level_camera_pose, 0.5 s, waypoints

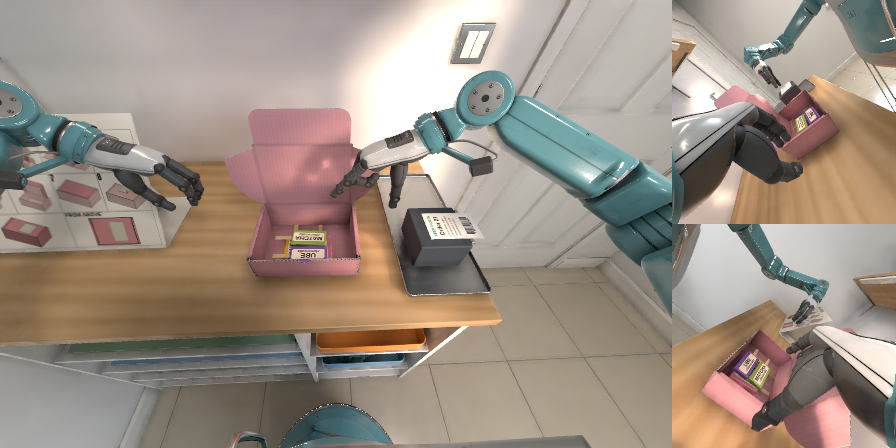R 55 283 325, -26 97 -1, -97 -26 -2, 72, tips 15 -12 123, 15 106 124, 6 44 74. L -299 291 323, 25 97 3, -96 26 -11, 36, tips 15 -21 124, 21 -72 125, 4 -73 125. Base. Camera 452, 0 74 67, 100 0 0
R514571331474597499403474498072t500500500i500500500m500500500 L425573331525597503404526489036t500500500i500500500m500500500 B500500500

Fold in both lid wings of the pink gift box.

R514571331474597499403474498092t501500500i505500500m498548551 L425573331526597502404526490036
